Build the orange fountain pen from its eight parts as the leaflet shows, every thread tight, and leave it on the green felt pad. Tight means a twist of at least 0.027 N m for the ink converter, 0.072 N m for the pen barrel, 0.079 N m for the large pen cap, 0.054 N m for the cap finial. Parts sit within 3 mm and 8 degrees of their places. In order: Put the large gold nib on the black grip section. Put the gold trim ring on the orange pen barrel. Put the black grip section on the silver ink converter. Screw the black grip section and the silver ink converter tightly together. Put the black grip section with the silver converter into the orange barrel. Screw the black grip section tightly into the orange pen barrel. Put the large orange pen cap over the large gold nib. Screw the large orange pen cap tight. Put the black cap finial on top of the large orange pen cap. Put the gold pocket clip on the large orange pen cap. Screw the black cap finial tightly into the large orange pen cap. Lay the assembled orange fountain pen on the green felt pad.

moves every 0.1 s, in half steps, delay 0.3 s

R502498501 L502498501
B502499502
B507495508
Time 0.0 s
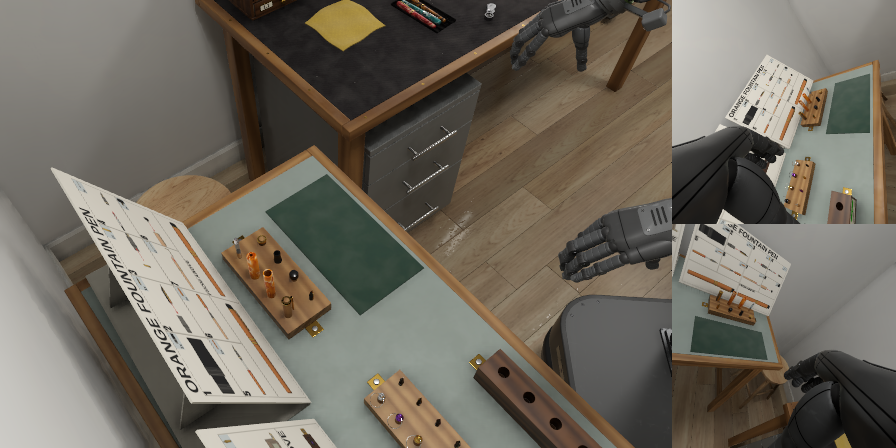C554 R579651437500600500400500507081t513490603i518589604m503589605r489590602l476588586e659636478 L577647345500600500600500493080t513510603i518411604m503410605r489410602l476412586e660639316

B514489516
B522484524
B529479531
L500500504 B536475539
R502500501 B541470546
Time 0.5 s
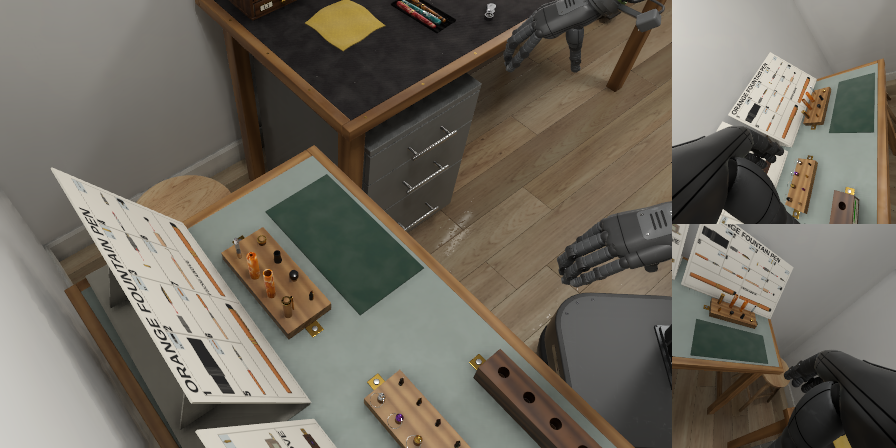C554 R575651436500600500400500503081t513490603i518589604m503589605r489590602l476588586e654636479 L576647344500600500600500497080t513510603i518411604m503410605r489410602l476412586e659639318

B547467551
B551464556
B556462560
B558461563
B561460565
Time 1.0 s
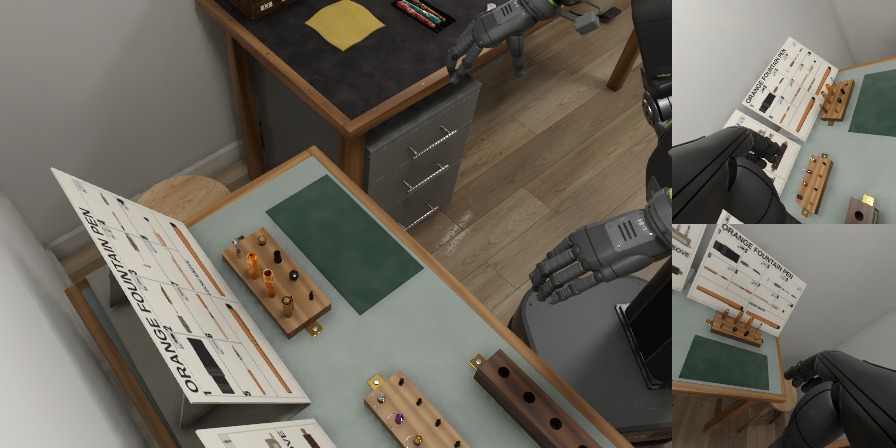C554 R552651430500600500401500488081t513490603i518589604m503589605r489590602l476588586e625636485 L566647340500600500599500512080t513510603i518411604m503410605r489410602l476412586e654639326

B561459566
B561458566
B560459564
B558461562
B555463559
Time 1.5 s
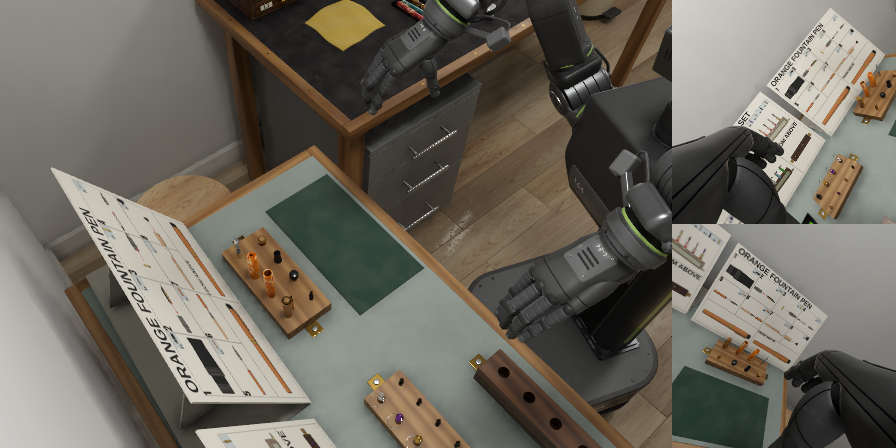C554 R519651415500600500406500465081t513490603i518589604m503589605r489590602l476588586e579636485 L554647330500600500594500535080t513510603i518411604m503410605r489410602l476412586e643639337

B550465555
B545468550
B540472544
B534476537
B527480530
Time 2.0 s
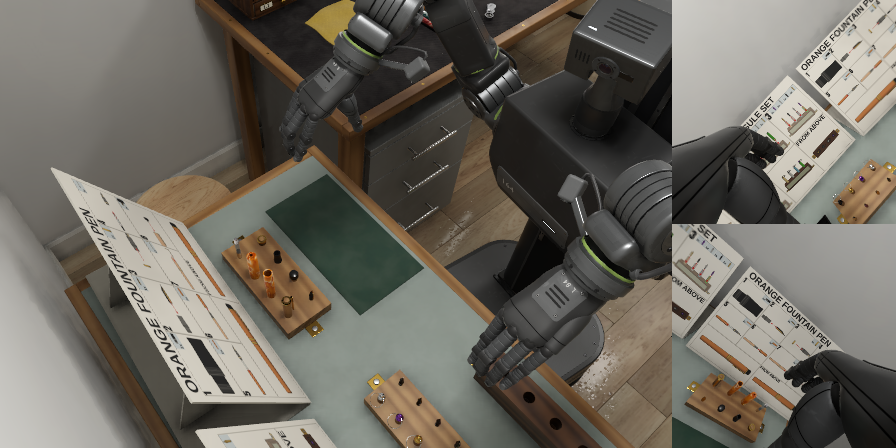C554 R492651395500600500416500446081t513490603i518589604m503589605r489590602l476588586e536636476 L545647320500600500584500554080t513510603i518411604m503410605r489410602l476412586e631639345

B520485522
B513491514
hold
hold
hold
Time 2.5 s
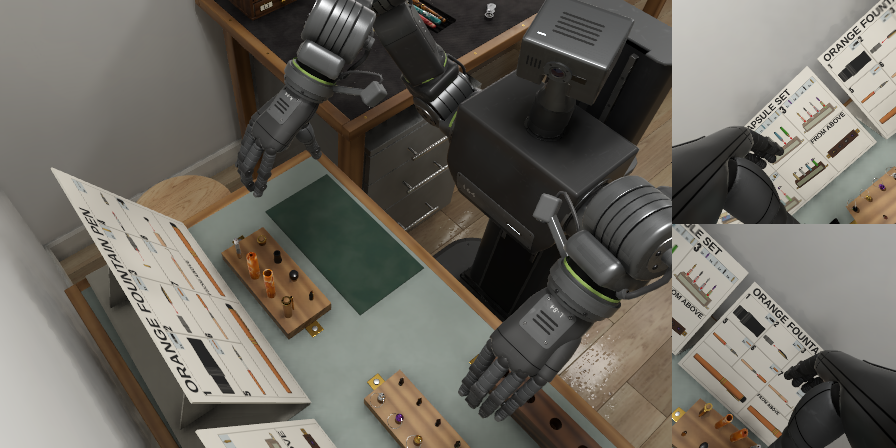C554 R480651382500600500422500437081t513490603i518589604m503589605r489590602l476588586e512636467 L541647313500600500578500563080t513510603i518411604m503410605r489410602l476412586e623639348

hold
hold
hold
R501494503 L501494503
R502484504e498488499 L502484504e498486499
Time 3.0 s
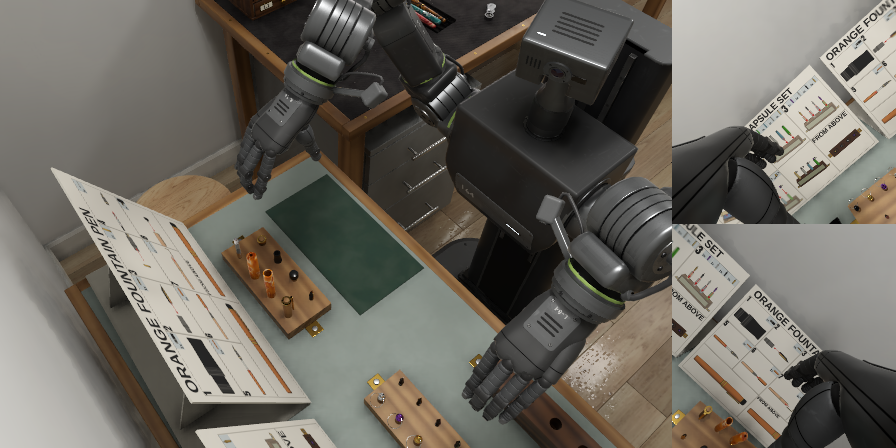C554 R481651381500600500423500437081t513490603i518589604m503589605r489590602l476588586e510636465 L541647313500600500577500563080t513510603i518411604m503410605r489410602l476412586e622639348

R502472504e498474499 L502472504e498474499
R501462503e498460499 L501460503e499460497
R501450503e499450497 L501450503e498450499
R501438503e500444496 L501438503e496444500
R501428503e502440492 L501428503e492438502
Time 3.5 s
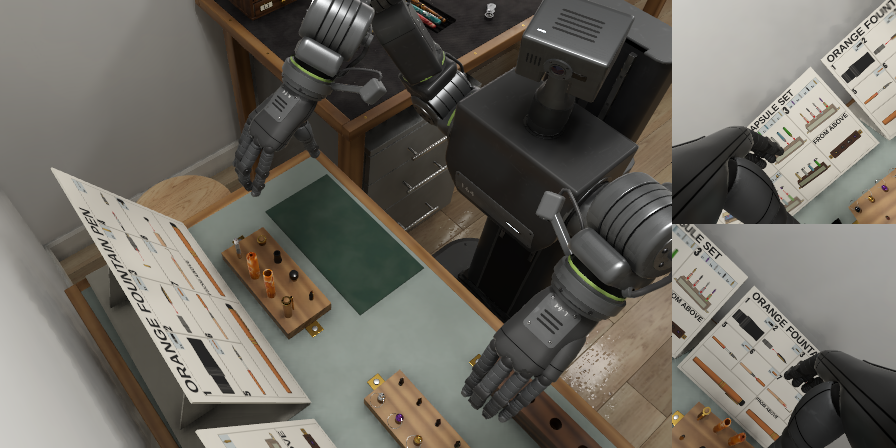C554 R480648381500600500423500437081t513490603i518589604m503589605r489590602l476588586e510635465 L541644313500600500577500563080t513510603i518411604m503410605r489410602l476412586e622637348

R502428501e502440492 L501428503e492438502
R502434501e501440494 L501432503e495438501
R502438501e499442497 L501438503e497440501
R501440503e498442499 L502440501e498442499
R502438504e501442498 L502438504e498442499
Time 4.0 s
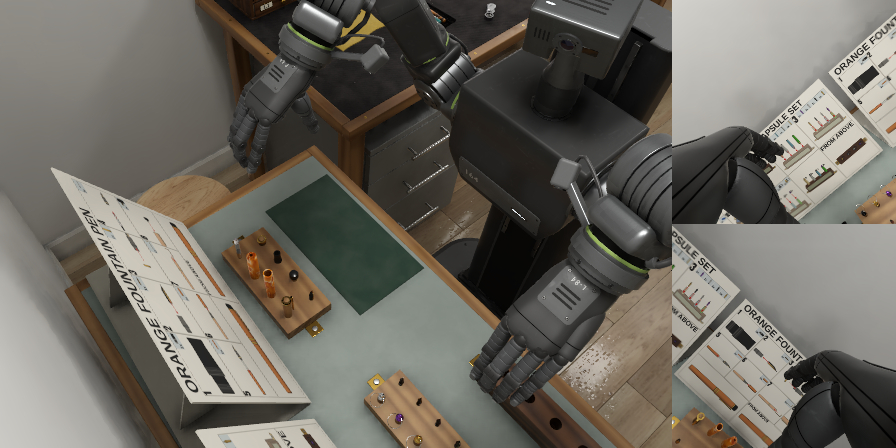C554 R480636381500600500422500437081t513490603i518589604m503589605r489590602l476588586e511624465 L541632313500600500577500563080t513510603i518411604m503410605r489410602l476412586e621627348

R502440504e498442499 L502440504e498442499
R502440504e499442497 L502440504e498442499
R501442503e498444499 L501442503e498442499
R501440503e499442497 L501440503e496442500
R501442503e498444499 L501442503e498442499
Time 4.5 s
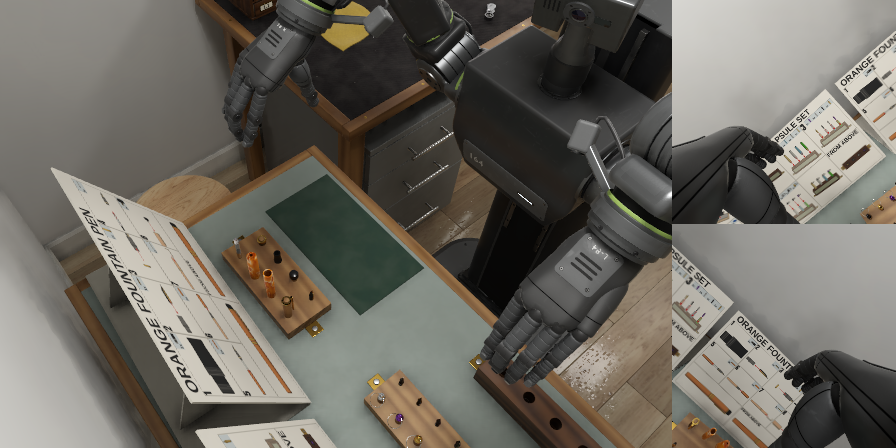C554 R481625381500600500423500437081t513490603i518589604m503589605r489590602l476588586e511612465 L541620313500600500577500563080t513510603i518411604m503410605r489410602l476412586e621615348

R501440503e499442497 L501440503e497442498
R501440503e499442497 L501440503e497442498
R501438503e499442497 L501438503e496442500
R501440503e499442497 L501438503e497442501
R501442503e498442499 L501440503e498442499
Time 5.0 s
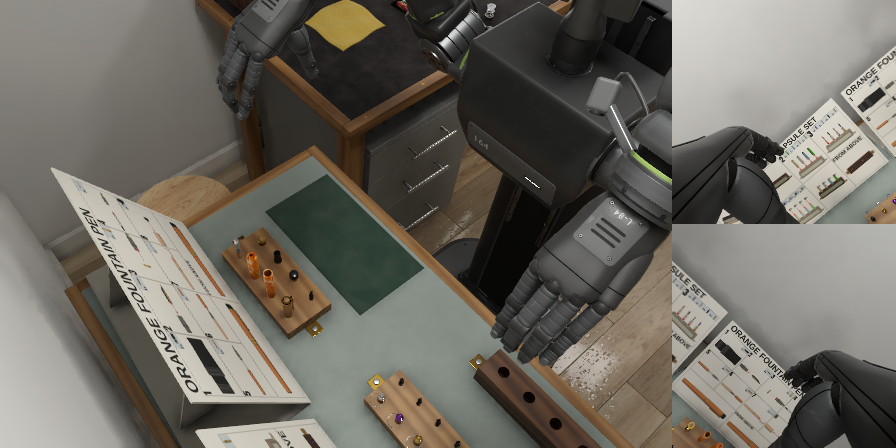C554 R481613381500600500423500437081t513490603i518589604m503589605r489590602l476588586e511601465 L541609313500600500577500563080t513510603i518411604m503410605r489410602l476412586e621604348

R501440503e498442499 L502440504e498442499
R501440503e498442499 L502440504e498442499
R501442503e498442499 L502442504e498442499
R502442504e498442499 L501440503e498442499
R502442504e498442499 L501442503e498442499
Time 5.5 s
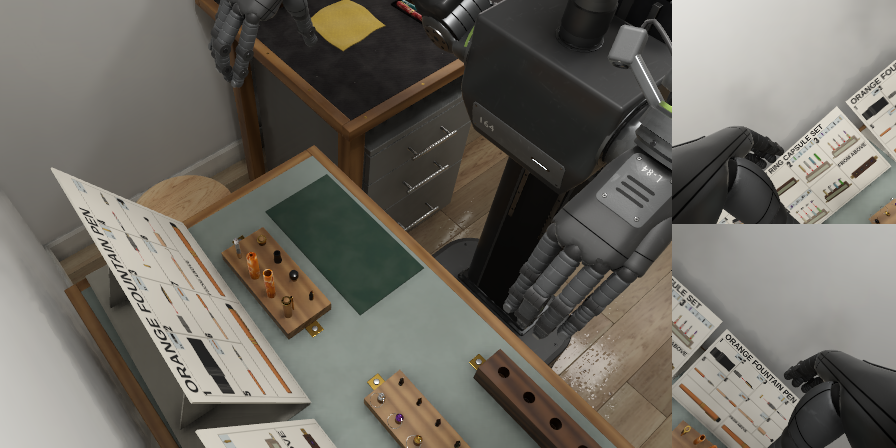C554 R480602381500600500423500437081t513490603i518589604m503589605r489590602l476588586e511590465 L541598313500600500577500563080t513510603i518411604m503410605r489410602l476412586e621592348

R502444504e497442501 L501444503e499442497
R501452503e495444504 L501452503e505444496
R501464503 L501464503
R501478503e497472501 L501476503e502472497
hold
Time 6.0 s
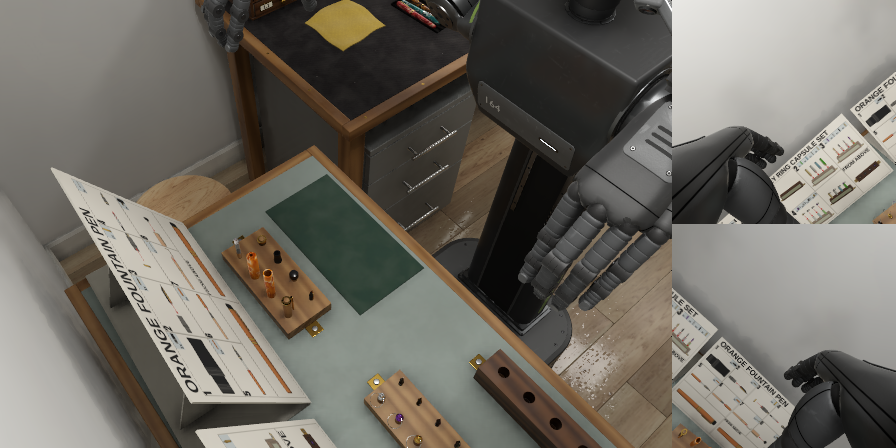C554 R481591381500600500423500437081t513490603i518589604m503589605r489590602l476588586e511578465 L541587313500600500577500563080t513510603i518411604m503410605r489410602l476412586e621581348

hold
hold
L502498504
hold
hold
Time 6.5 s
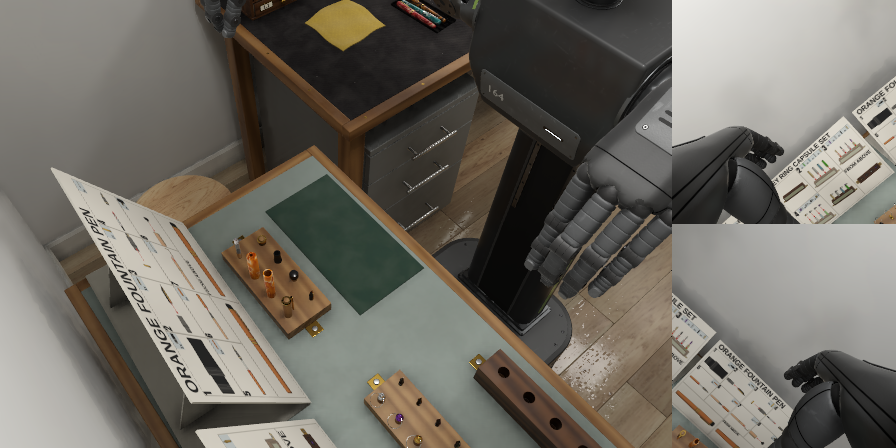C554 R480587381500600500423500437081t513490603i518589604m503589605r489590602l476588586e510572466 L541583313500600500577500563080t513510603i518411604m503410605r489410602l476412586e622575348

hold
Rm500499500
Ri498500500m500484499r500491501l500498501
Ri496500500m500463488r500464495l502480506
Ri496500500m501453468r502446473l505455497
Ri497500500m502464463r502456456l506448473
Rm502483472l504466460
Rm501496488
Rm500499494l500500487
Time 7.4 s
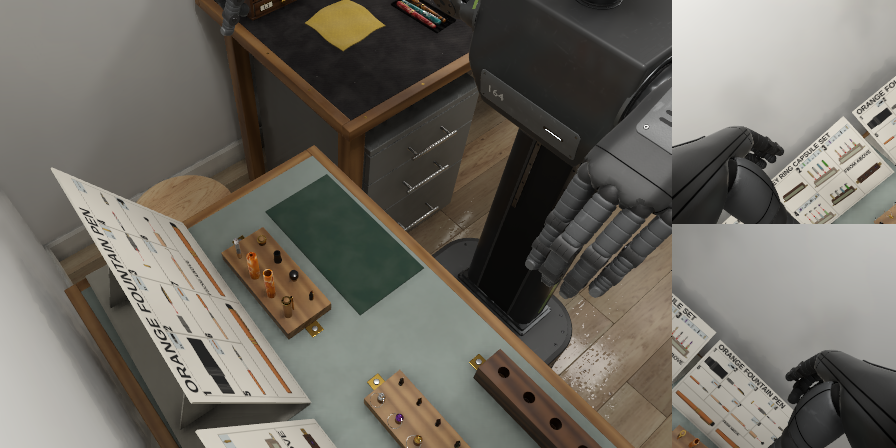C554 R480587381500600500423500437069t513490603i514589604m504553593r489554597l478567591e510572466 L541583313500600500577500563080t513510603i518411604m503410605r489410602l476412586e622575348

Rm500500496r500500498l501500498
Rr500500498l500500498 Lm500501500
Li498500500m500516499r500509501l500502501
Rr500500498 Li497500500m500537488r500536496l502520506
Li496500500m501547468r502554473l505545497
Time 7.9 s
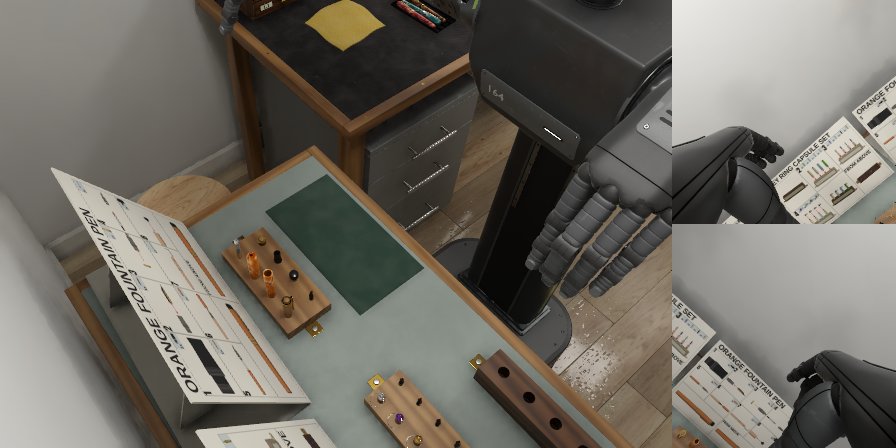C554 R480587381500600500423500437061t513489603i513589604m505537564r491533559l482532552e510572466 L541583313500600500577500563080t513510603i518411604m503410605r489410602l476412586e622575348

Li497500500m502536463r502545457l506552473
Rr500500499 Lm501517472r502521459l504534460
Li499500500m501504488
Lm500501494l500500487
Lm500500496r500500498l501500498
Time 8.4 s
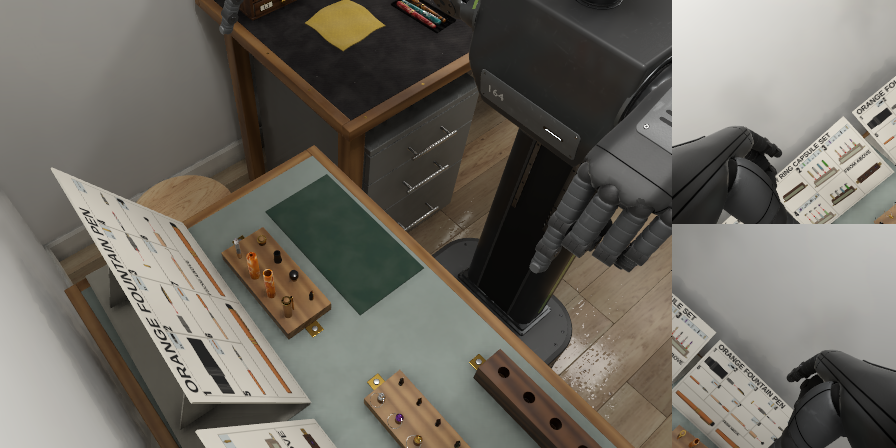C554 R480587381500600500423500437061t513489603i513589604m505537562r491533557l482532550e510572466 L541583313500600500577500563063t513510603i514411604m504459578r491463579l480456583e622575348

L503500499r500500499l501500498
L512512486496504500500
L527532465490508501500l500499498
L545560441481516501500e564536468
L562594423474526501500
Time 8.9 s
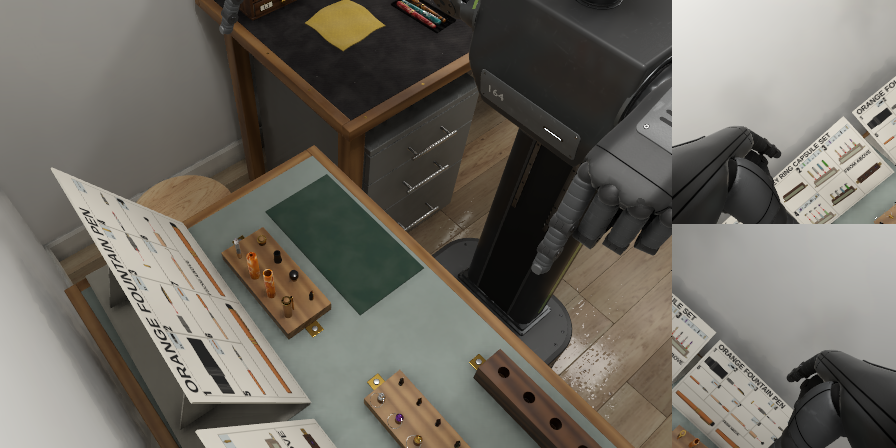C554 R480587381500600500423500437061t513489603i513589604m505537562r491533556l482532550e510572466 L541583313500600500577500563061t513511603i513411604m505463563r491467556l482468552e622575348

L568628421468538503500e610584448
L561660438464552507500
L540682474461566512500e620640442
L509688524457578519500
R500498504 L480676580455588530500e591674453
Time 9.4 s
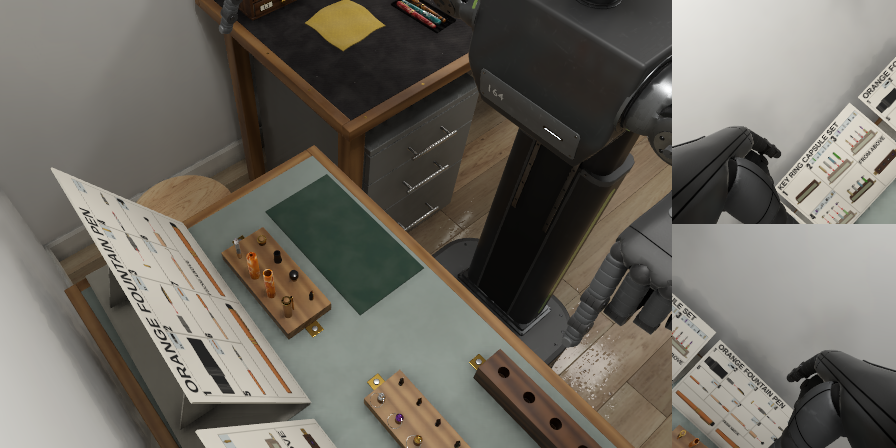C554 R480587381500600500423500437061t513489603i513589604m505537562r491533556l482532550e510572466 L549596301499599488584508553061t513511603i513411604m505463562r491467556l482467550e635583341

L458648630455592539500
L448610668457590547500
L450570681461582552500
L462536672470570549500
L475514637479552541500
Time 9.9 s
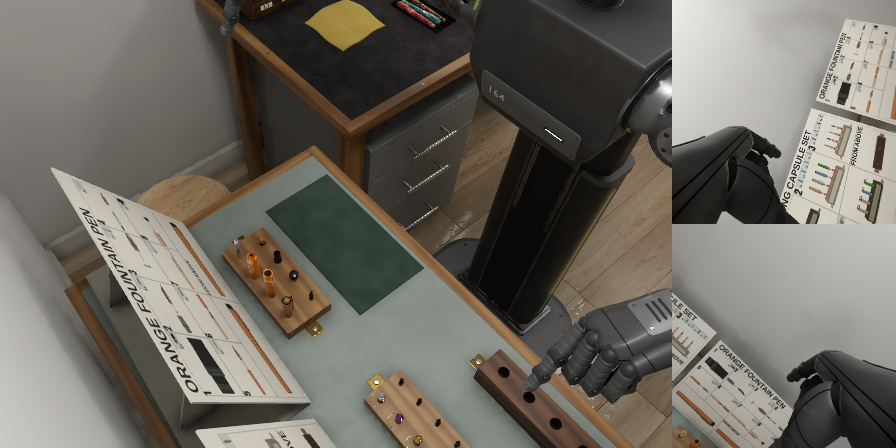C554 R481587381500600500423500437061t513489603i513589604m505537562r491533556l482532550e510572465 L551630303473590466596529501061t513511603i513411604m505463562r491467556l482467550e656614331

L487504592487534527500
hold
L500500521
hold
hold
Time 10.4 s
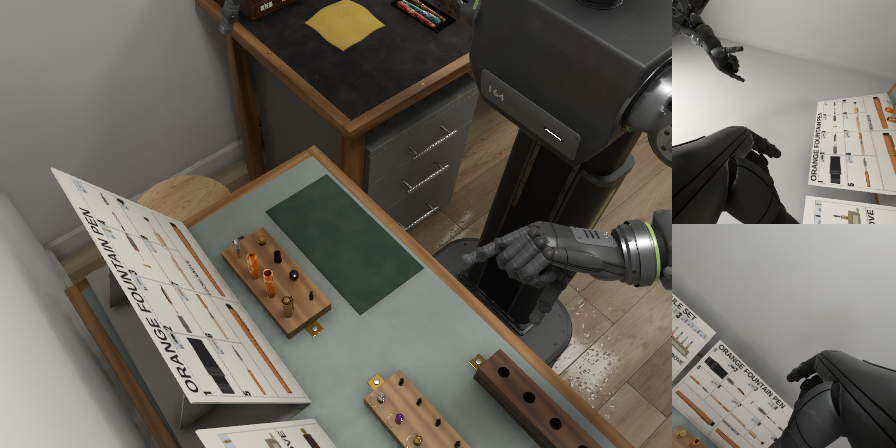C554 R481587381500600500423500437061t513489603i513589604m505537562r491533556l482532550e510572465 L542638333434569469574550454061t513511603i513411604m505463562r491467556l482467550e659638328

L501498503
hold
Le497504498
L500504500500498500500
L499516495498496499500
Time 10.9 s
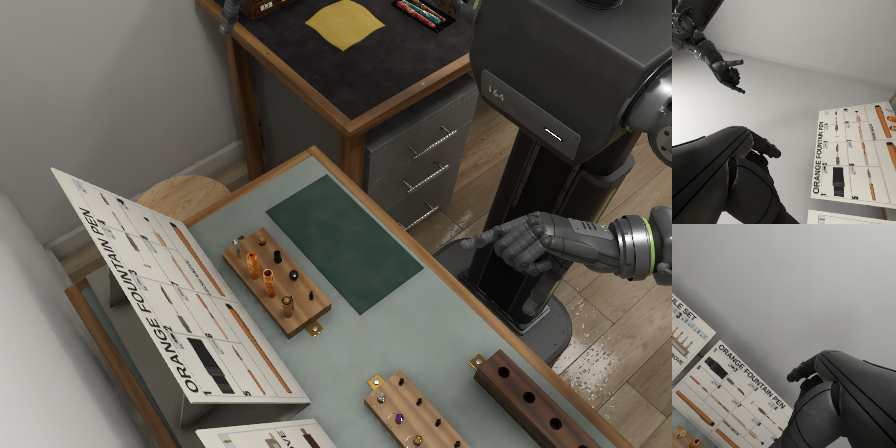C554 R481587381500600500423500437061t513489603i513589604m505537562r491533556l482532550e510572465 L542638335432567471571551452061t513511603i513411604m505463562r491467556l482467550e659639328

L496532486498494496500e497518498
L495548481496492495500e494526499
L491564476495490493500e490534497
L486580476492488491500e485544494
L480594479490488490500e477552492
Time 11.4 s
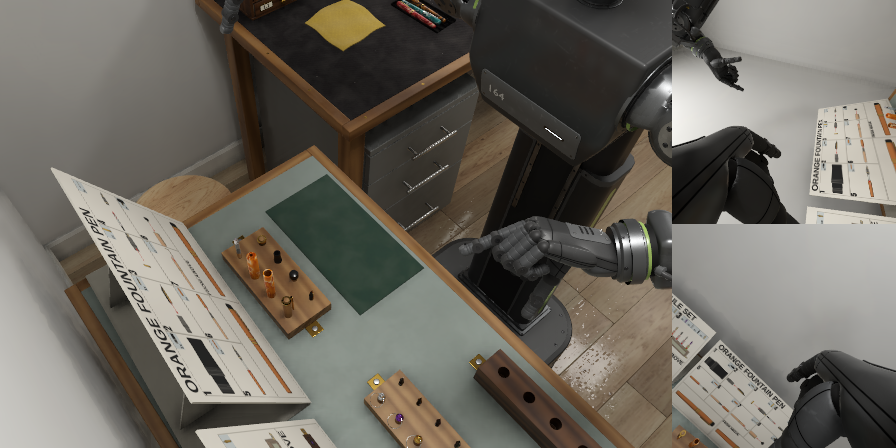C554 R481587381500600500423500437061t513489603i513589604m505537562r491533556l482532550e510572466 L541640334433568470572551452061t513511603i513411604m505463562r491467556l482467550e658641328

L475606488486490488500e468562491
L466614499485492487500e459566491
L459620516480494486500e449570489
L451620534476498489500e438568488
L444616553471504490500e427566486
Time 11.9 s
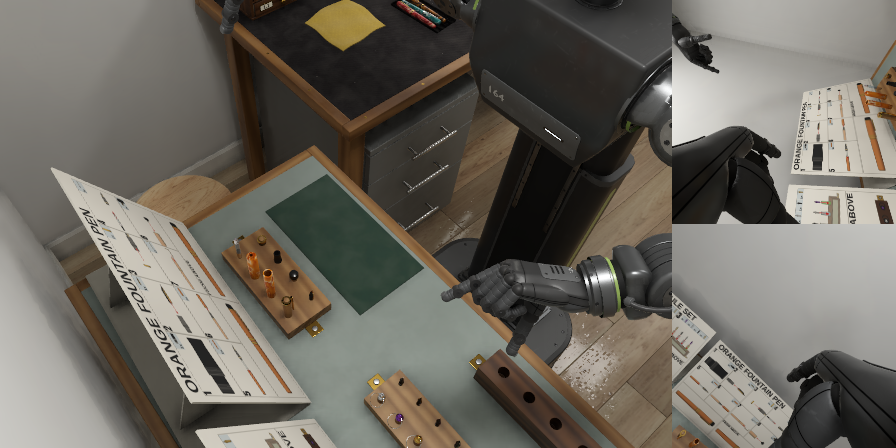C554 R481587381500600500423500437061t513489603i513589604m505537562r491533556l482532550e510572465 L539656329439570462578544455061t513511603i513411604m505463562r491467556l482467550e655650327

L439606571466510495500e418560486
L438594589463514497500e409552485
L441582604460518502500e405542485
L445568616457524508500e402530486
L452556625455528511500e401518488
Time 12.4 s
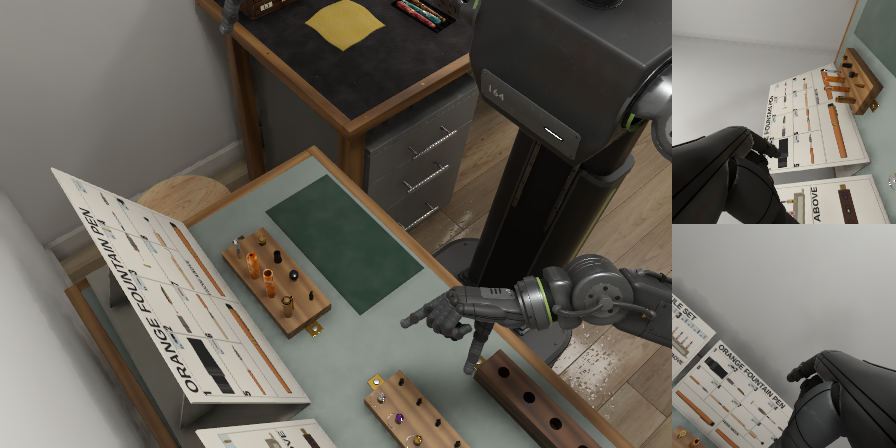C554 R481587381500600500423500437061t513489603i513589604m505537562r491533556l482532550e510572465 L529679334444567451581531450061t513511603i513411604m505463562r491467556l482467550e644663325

L462544628454532515500e403508488
L475536629455534518500e406500490
L488528622459536520500e413492492
L497522614461538519500e422486492
L507518601466536520500e430482494
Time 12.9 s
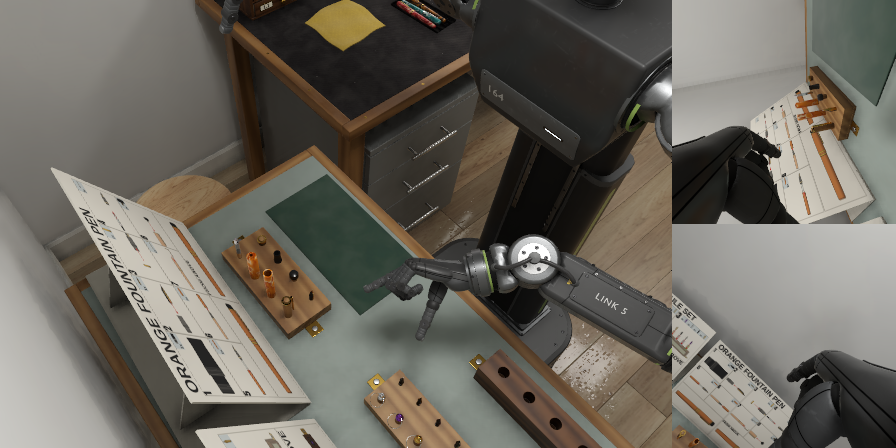C554 R480587381500600500422500437061t513489603i513589604m505537562r491533556l482532550e510572465 L518692354434548443571517432061t513511603i513411604m505463562r491467556l482467550e625669322

L514514589471534518500e438480495
L517512572477528517500e449480496
L517508556481524512500e460482498
L514506540486518508500
L510504527492512507500e482490499
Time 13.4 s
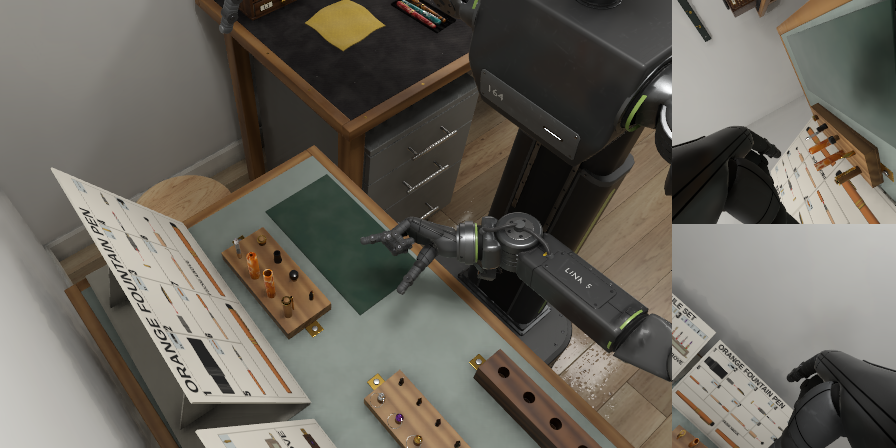C554 R480587381500600500422500437061t513489603i513589604m505537562r491533556l482532550e510572466 L516696376416524451552505415061t513511603i513411604m505463562r491467556l482467550e610668321

hold
hold
hold
hold
hold
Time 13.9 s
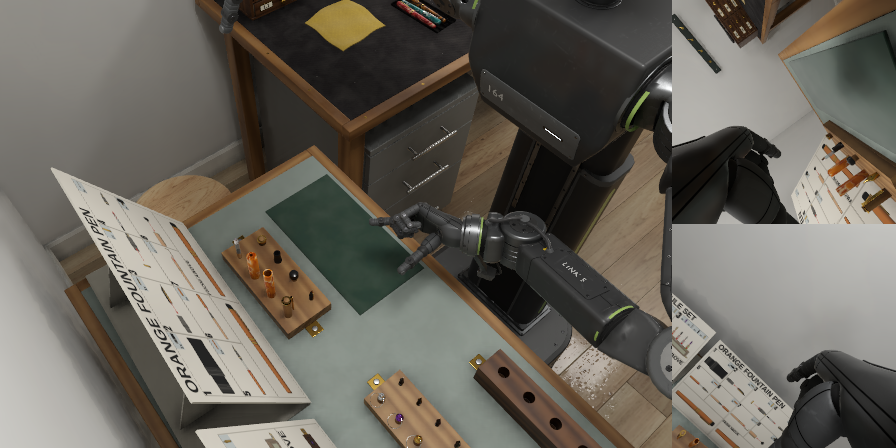C554 R480587381500600500423500437061t513489603i513589604m505537562r491533556l482532550e510572465 L518697384410514459541500409061t513511603i513411604m505463562r491467556l482467550e604665321

hold
hold
L502498504
hold
hold
L502498501
L502498501
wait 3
R506502497498500496500
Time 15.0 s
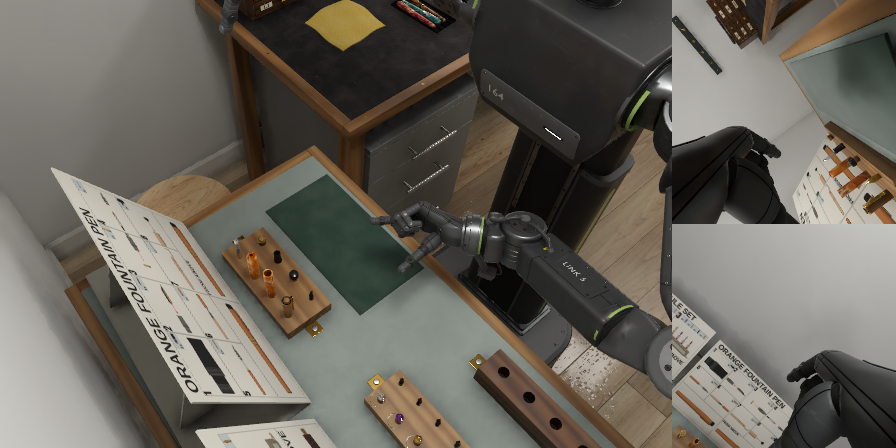C554 R480587381500600500423500437061t513489603i513589604m505537562r491533556l482532550e510572466 L519697384410514460541501409061t513511603i513411604m505463562r491467556l482467550e604665321

R512508486490502490500
R523518472481506480500
R535526455471512465500e487510495
R548532440463516451500
R560534426454522435500e482514492
R573534417450530418500
R582530413447540399500e472520493
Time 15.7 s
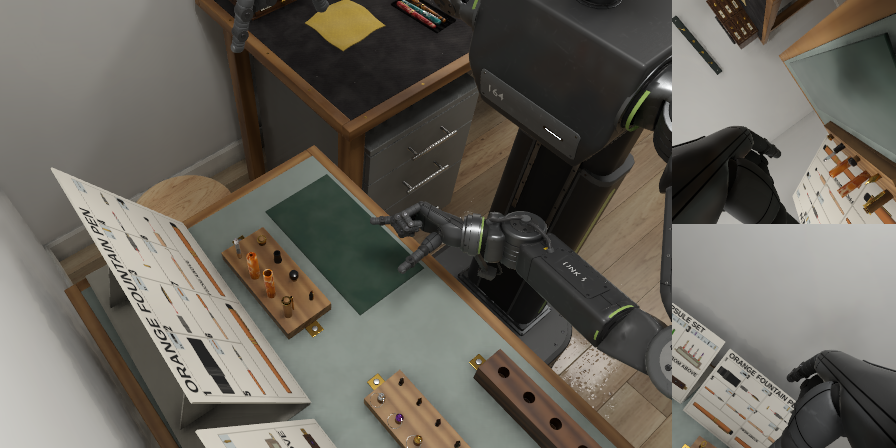C554 R484590376511599490420503439061t513489603i513589604m505537562r491533556l482532550e509573465 L519697384410514460541500409061t513511603i513411604m505463562r491467556l482467550e604665321

R587524412447550378500
R584514412452560358500e465528494
R574504418459568338500
R557498424468578321500
R531500433478584304500
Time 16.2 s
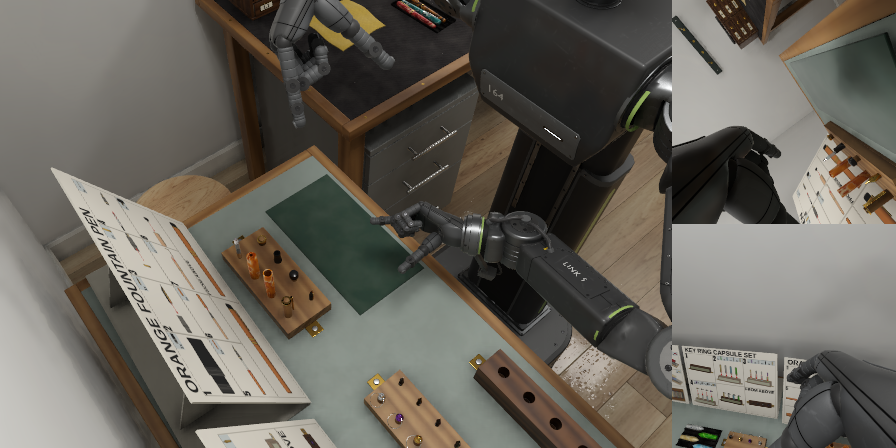C554 R500595358557568453419535453061t513489603i513589604m505537562r491533556l482532550e505576464 L519697384410514460541500409061t513511603i513411604m505463562r491467556l482467550e604665321

R505512443492590288500
R475530456503594276500
R451558470513596268500
R435590484520598263500
R430624502524602263500
